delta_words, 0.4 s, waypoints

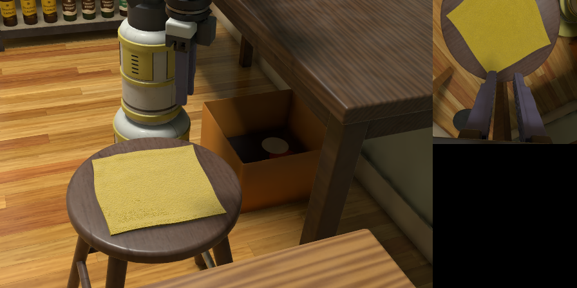R -20 453 734, 0 100 3, 29 -2 96, 22. Camera 1137, 4 60 80, 100 -7 0

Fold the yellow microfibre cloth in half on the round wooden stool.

R left 11 down 75 near 93 tipaway 5 ccw 26 tipright 1 close 1
